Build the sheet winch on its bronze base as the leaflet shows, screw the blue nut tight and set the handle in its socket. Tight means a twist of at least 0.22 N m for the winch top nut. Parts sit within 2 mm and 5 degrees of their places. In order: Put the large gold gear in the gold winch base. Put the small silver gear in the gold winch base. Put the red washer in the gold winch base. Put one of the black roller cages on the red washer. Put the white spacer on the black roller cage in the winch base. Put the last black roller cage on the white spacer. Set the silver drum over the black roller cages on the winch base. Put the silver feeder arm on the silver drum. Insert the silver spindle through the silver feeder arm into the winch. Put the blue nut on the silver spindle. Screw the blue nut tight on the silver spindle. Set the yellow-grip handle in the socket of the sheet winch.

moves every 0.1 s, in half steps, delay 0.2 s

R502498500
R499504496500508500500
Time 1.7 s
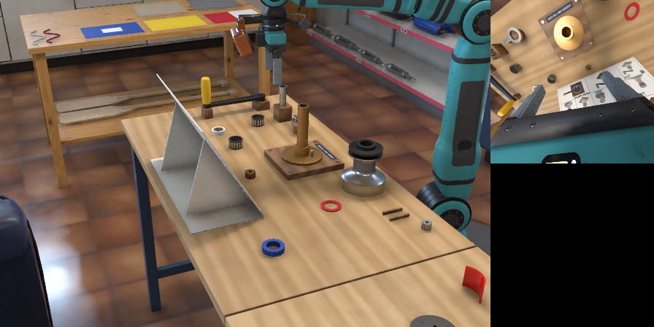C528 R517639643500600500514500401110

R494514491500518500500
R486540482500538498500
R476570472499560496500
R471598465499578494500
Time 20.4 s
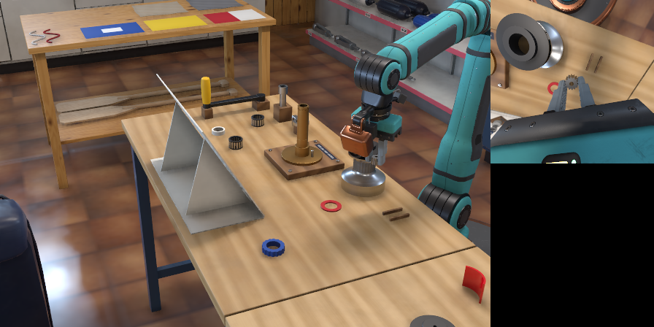C528 R576672584507599509583499444023

R422498630502416502500
R430516632502424502500
R438530632502430502500
R447548627502440502500
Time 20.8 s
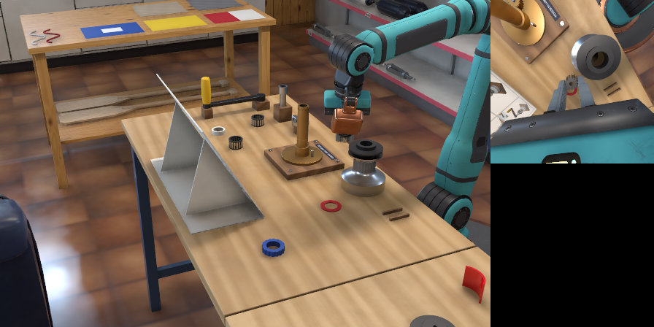C528 R560668607501599511600499499023

R458562616502452502500
R471570589502468502500
R482570563502480502500
R491558536500490502500
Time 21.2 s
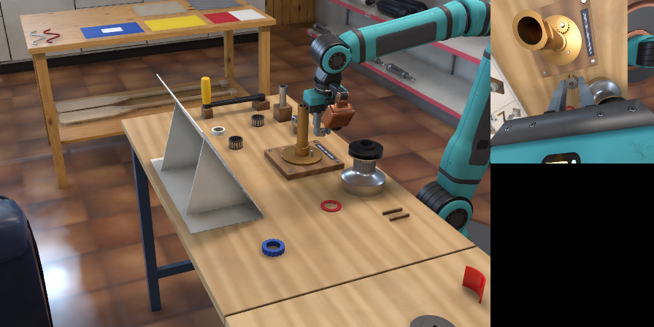C528 R549676630496599511593500538023

R497542517500496502500
R501524506
hold
hold
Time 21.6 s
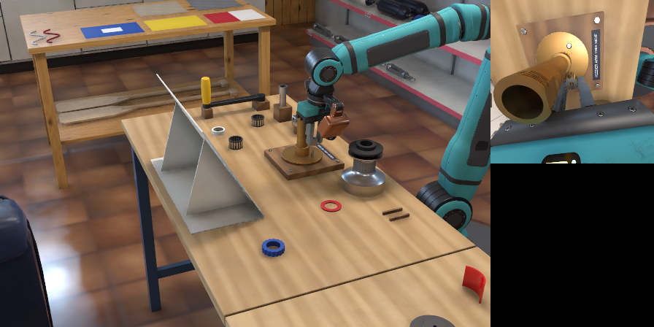C528 R546688639494599510589500546023

hold
R500506502
R500514502
R500518502
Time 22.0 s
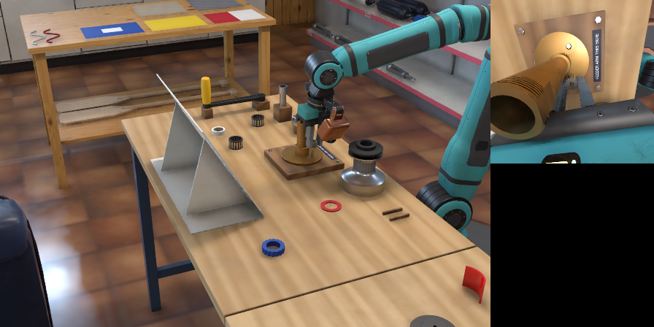C528 R546689639494599511589500546023

R500518500
R502518500
R502520500
R502522500
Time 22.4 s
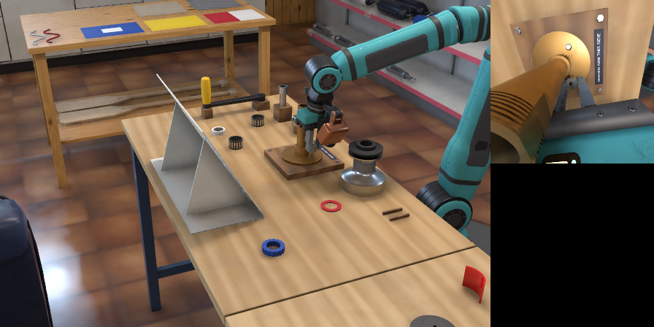C528 R546693639494599511589500546023

R502522500
R502514500
hold
hold
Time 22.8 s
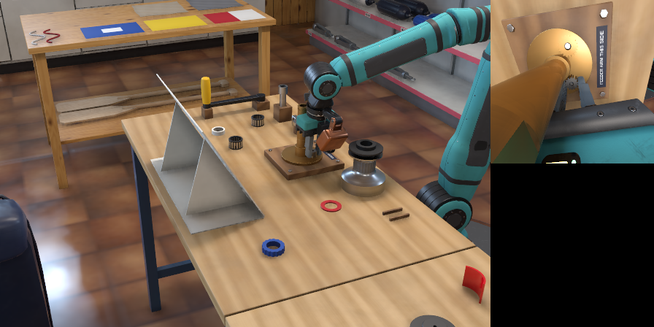C528 R546697639494599511589500546023

R500500500500500500515
R500500500500500500510
hold
hold
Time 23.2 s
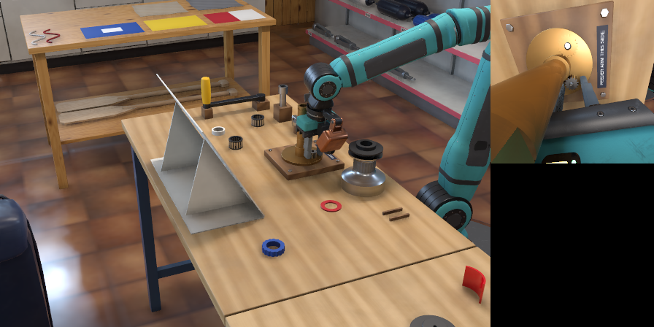C528 R546698639494599511589500546038

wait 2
R502478500
R505458495498498498500
R512432469486490493500
R520422437473482485500
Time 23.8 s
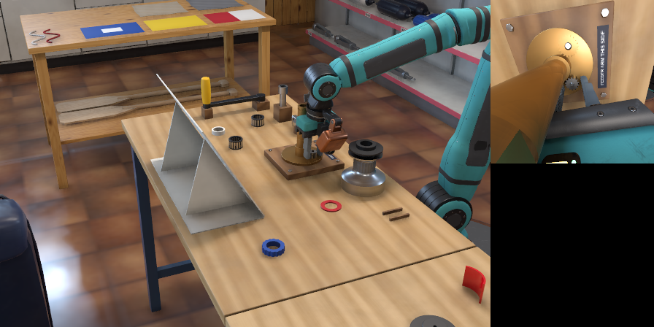C528 R546697639494599511589500546032

R517422399458474476500
R509434372450468465540
R500452353447464457500
R496468348446462454500
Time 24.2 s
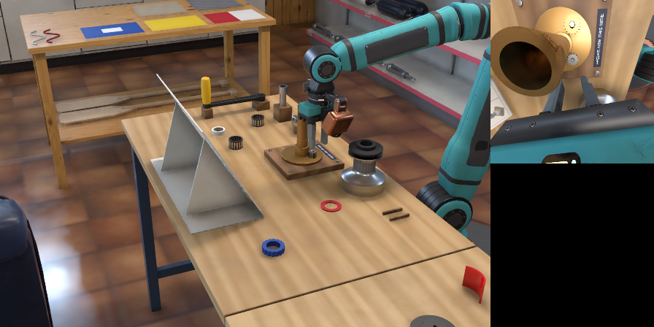C528 R549684629502600496584500554032

R504482353448462451500
R512492363451464450500
R520502386461470457500
R525510411471478465500
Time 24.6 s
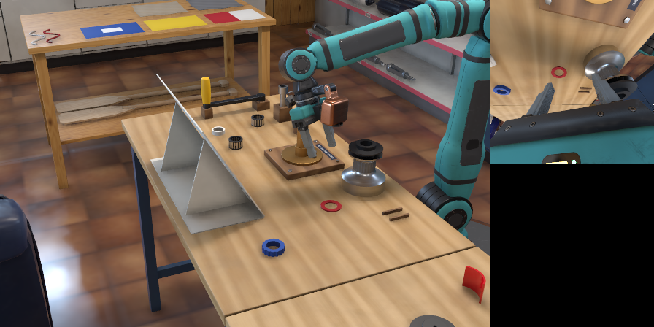C528 R549677602533589469569499573072

R527514442481486475500
R522514465489490484500
R513510485
R505504497497498496500
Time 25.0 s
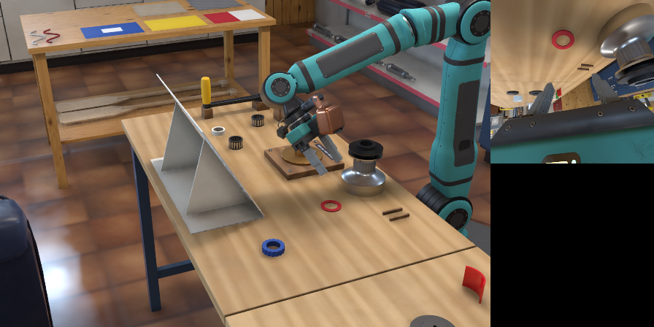C528 R552678584558572461556500583072

hold
R502498502
hold
R502502500
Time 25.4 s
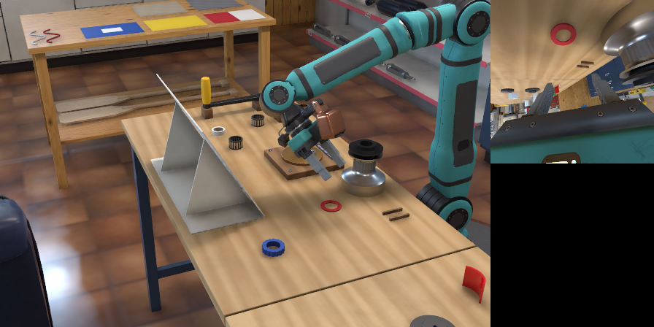C528 R554680582561568460554500584072

R500518500
R500540500
R500570502
R500590502
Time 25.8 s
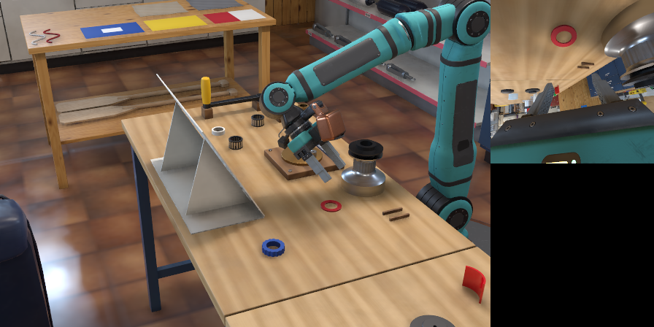C528 R554683582561568460554500584072

R500590502
R502576502
R502552502
R502534502
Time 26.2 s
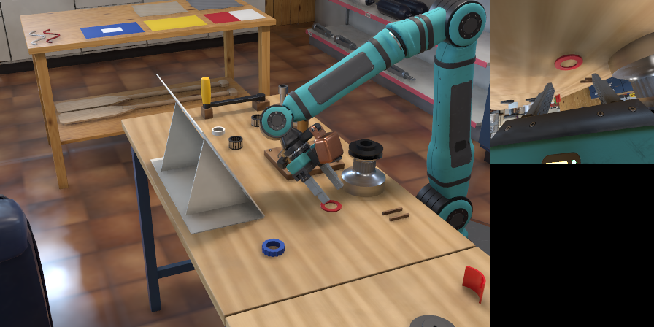C528 R554698582562568460554500584072

R500516500
hold
hold
R502500502500500500460
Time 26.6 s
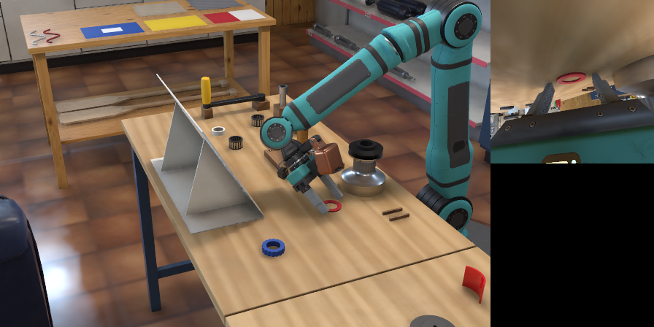C528 R554704582562568460554500584073

R502500502500500502460
R502500502500500502460
R502500500500500502460
R502500500500500500490
R502500500500500500490
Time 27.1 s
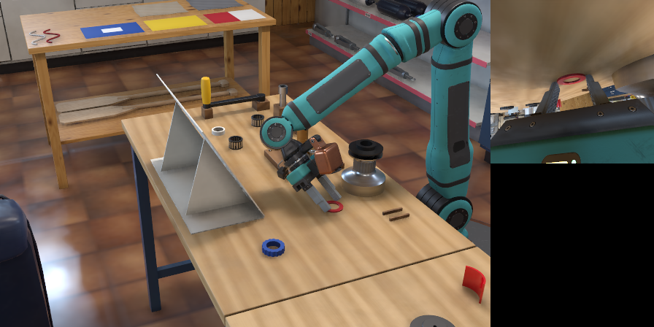C528 R554704582561568460554500584051

R502500500500500500490
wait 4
R502480500
R500454502500502502500
R499412506500508502500
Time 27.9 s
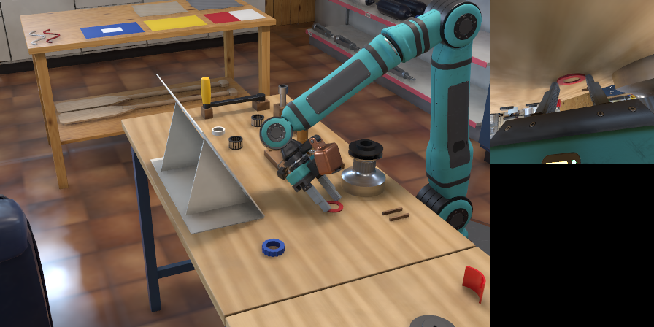C528 R554704582562568461554500584051

R496382513498514500500
R492364524498528500500
R487358537498542500500
R483362558500560500500
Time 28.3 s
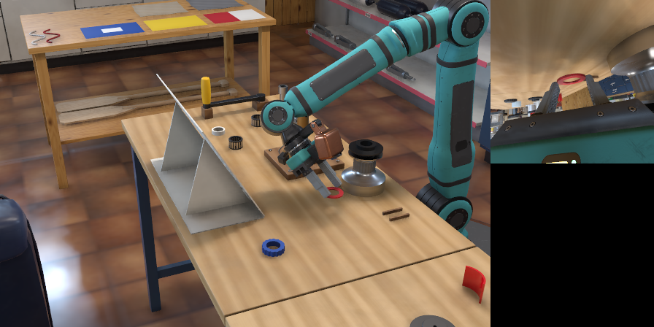C528 R553688583559569457559500581051

R479374578500574498500
R475394599500588500500
R474414615498596500500
R473438630500602502500
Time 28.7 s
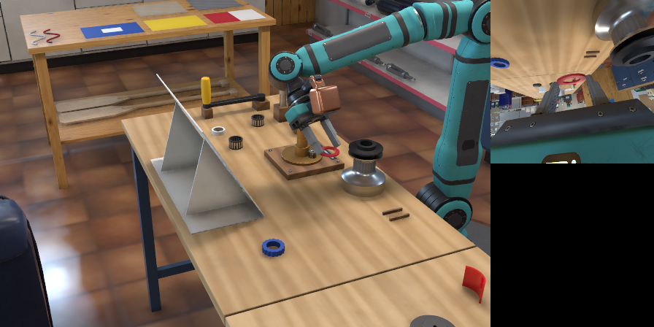C528 R550666592542568440582500557051

R472458638500604502500
R471478644502602502500
R473492644500598502500
R477506629502584500500
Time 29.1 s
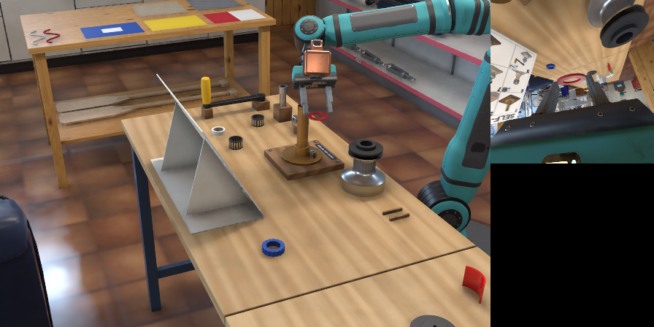C528 R544652618493568427599500490051

R482514607502568500500
R488522572502544502500
R494524540502524502500
R499518516502510500500
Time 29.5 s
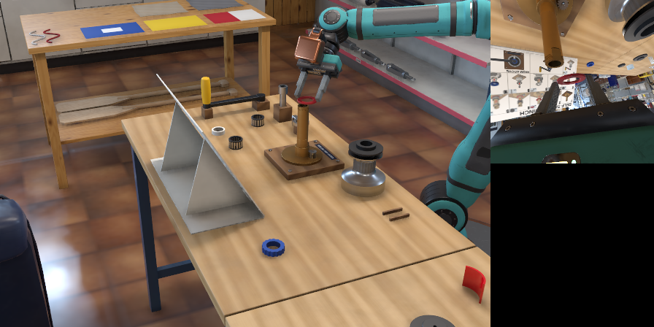C528 R540653639461568437584499446051

R501508506
hold
hold
hold
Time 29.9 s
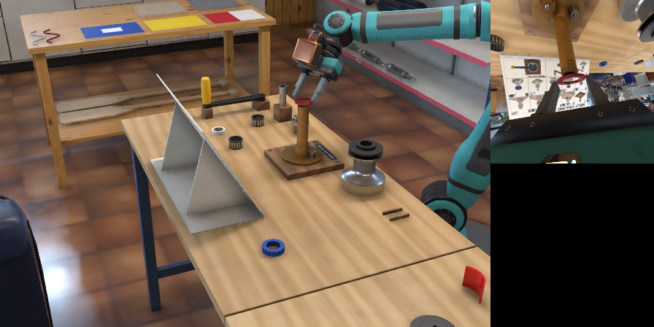C528 R539656644454568443578500437051

R500504500
R498510500
R500512500
R500510502
R502508502
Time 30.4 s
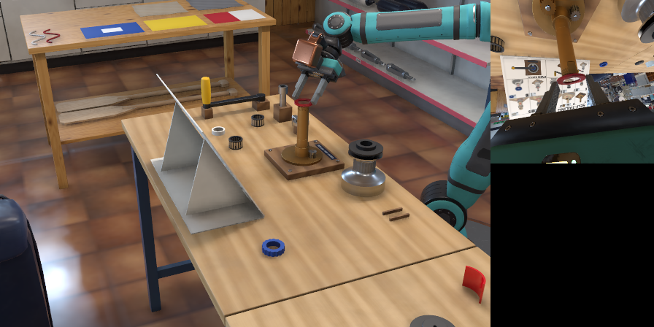C528 R538658644455568443578500438051

R502510500
R502512500
R502512500
R502508502
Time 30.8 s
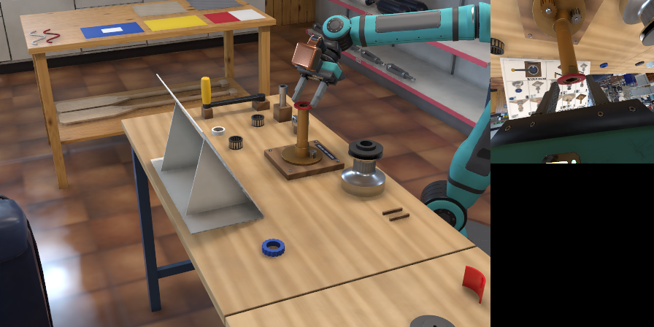C528 R538660644454568443578500437051

hold
hold
R502498500
hold
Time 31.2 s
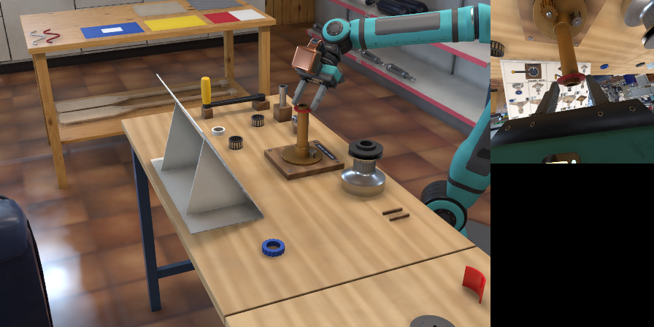C528 R538662644454568443578500437051

R502502500
R502518500
R502538500
R502562502
R502574502
R502572500498500502500
